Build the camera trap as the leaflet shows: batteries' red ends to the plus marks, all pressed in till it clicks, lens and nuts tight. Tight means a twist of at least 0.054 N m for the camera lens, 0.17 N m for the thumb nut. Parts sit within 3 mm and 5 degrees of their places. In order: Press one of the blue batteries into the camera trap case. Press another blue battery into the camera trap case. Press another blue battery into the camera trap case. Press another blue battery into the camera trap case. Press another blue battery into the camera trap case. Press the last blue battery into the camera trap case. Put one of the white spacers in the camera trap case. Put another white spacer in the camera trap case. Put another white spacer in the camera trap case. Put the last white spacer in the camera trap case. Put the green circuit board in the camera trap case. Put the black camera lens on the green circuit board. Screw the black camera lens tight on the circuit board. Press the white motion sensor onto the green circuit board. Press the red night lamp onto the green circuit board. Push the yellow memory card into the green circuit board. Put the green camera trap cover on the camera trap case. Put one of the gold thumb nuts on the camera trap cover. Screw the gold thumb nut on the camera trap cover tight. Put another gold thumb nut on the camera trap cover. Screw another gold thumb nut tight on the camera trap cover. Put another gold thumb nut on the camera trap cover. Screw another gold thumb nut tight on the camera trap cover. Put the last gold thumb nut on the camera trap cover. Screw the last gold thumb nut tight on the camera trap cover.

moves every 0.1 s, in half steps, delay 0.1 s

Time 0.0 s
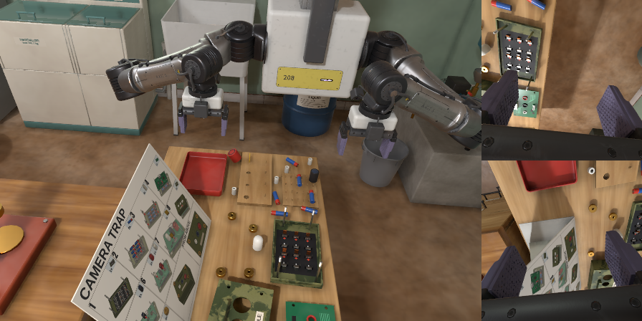C539 R478637447500600502600500493094e421626493 L580634425500600500600500495094e649621444

hold
R500496500 L500496500
R500488500e500488500 L500488500e500488500
R500478500e500476500 L500478500e500476500
R500466500e500466500 L500466500e500466500
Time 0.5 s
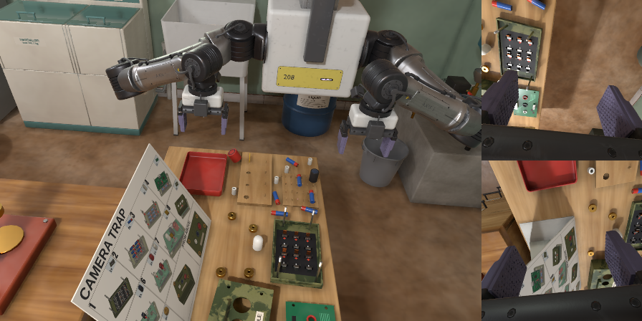C539 R478635447500600502600500493094e421624493 L580631425500600500600500494094e649619444

R500458500e500462498 L500458500e500460500
R500452500e502458496 L500452500e498456500
R500450498e502454498 L500450500e498454500
R500450500e500452498 L500450500e498452500
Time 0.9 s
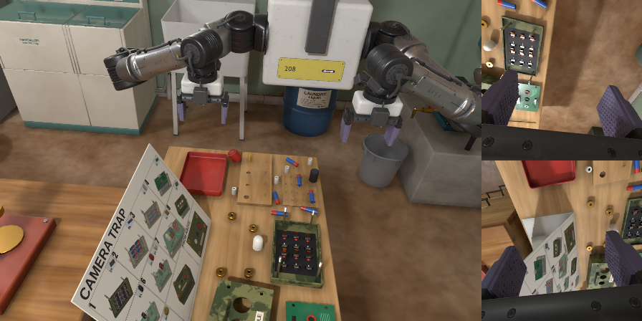C539 R478625447500600502600500493094e421615492 L580622425500600500600500494094e648610444

R500456500e500456500 L500456500e500456500
R500460500e500458500 L500460500e500458500
R500460500e500460500 L500460500e500460500
R500460500e500460500 L500462500e500462500
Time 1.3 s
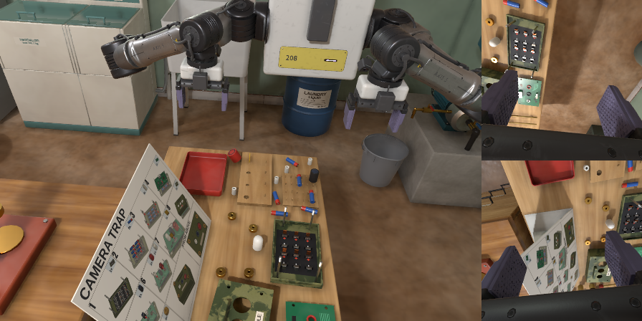C539 R478617447500600502600500493094e421606492 L580613425500600500600500494094e648601444

R500460500e500460500 L500462500e500460500
R500462500e500460500 L500462500e500460500
R500462500e500462500 L500462500e500462500
R500462500e500462500 L500462500e500462500
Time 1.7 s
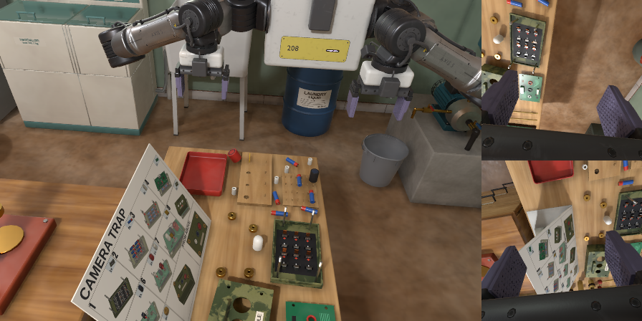C539 R478610447500600502600500493094e421600492 L580606425500600500600500494094e648595444

R500462500e500462500 L500462500e500462500
R500464500e500464502 L500464500e500464500
R500460500e500460502 L500458500e500460500
R500454500e500454500 L500452500e500452500
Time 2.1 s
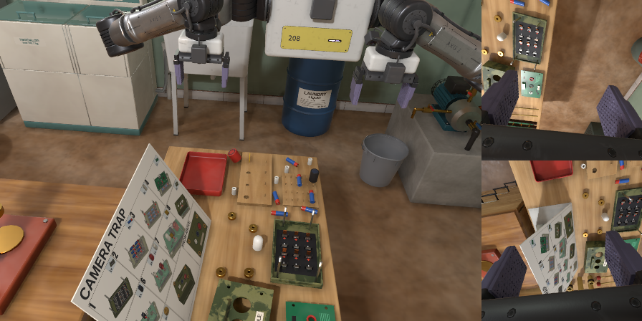C539 R478601447500600502600500493094e421590492 L580597425500600500600500495094e648585444

R500454500e500454500 L500454498e500452500
R500456500e500454500 L500456500e500456500
R500458500e500456500 L500458500e500458500
R500462500e500458502 L500462500e502460500
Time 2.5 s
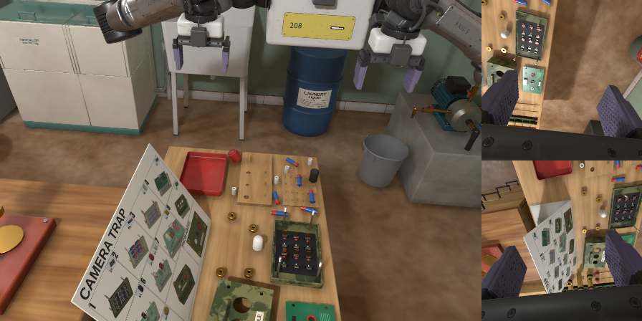C539 R478592447500600502600500493094e421583492 L580589425500600500600500495094e648578444

R500470500e498464504 L500472500e502466502
R500482500e498476504 L500484500e502480502
hold
hold
